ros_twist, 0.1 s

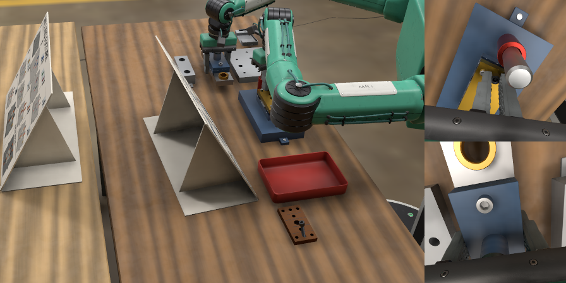R 701 -143 29, 0 0 -100, 92 39 0, 56. L 524 19 88, 1 -1 -100, -77 -64 -1, 11. Camera 508 1461 958, 9 -79 -61, -99 -16 5

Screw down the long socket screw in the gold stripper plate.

right_twist: {linear: {x: 0.000, y: 0.000, z: 0.000}, angular: {x: 0.00, y: 0.00, z: 0.00}}
right_gripper: {position: 0.046}
left_twist: {linear: {x: 0.000, y: 0.000, z: 0.000}, angular: {x: 0.01, y: 0.03, z: -0.27}}
left_gripper: {position: 0.000}
